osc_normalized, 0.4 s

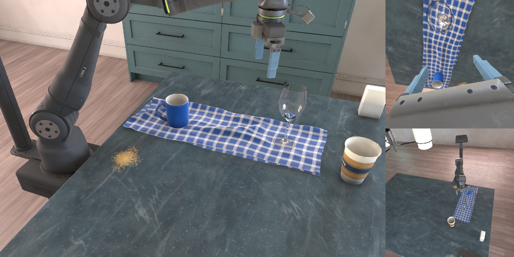R 607 213 285, -1 0 -100, 45 -89 0, 110. Camera 722 -646 675, -29 76 -58, 94 35 -1

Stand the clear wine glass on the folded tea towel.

done
